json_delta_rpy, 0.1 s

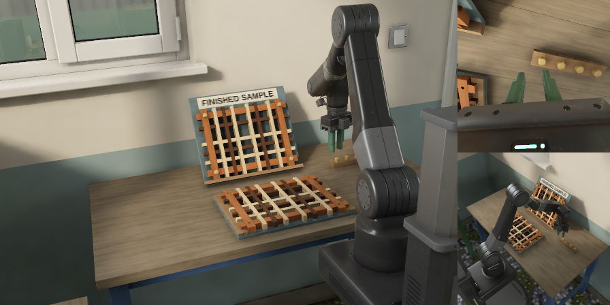R 570 -147 882, 1 0 -100, 30 -95 0, 28. Base. Camera -788 621 1481, 90 -25 -36, -29 -95 -6

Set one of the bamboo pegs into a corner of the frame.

{"arm": {"position": {"x": 3.7, "y": -3.2, "z": -0.2}, "rotation": {"roll": 0.2, "pitch": 0.5, "yaw": -3.7}}}
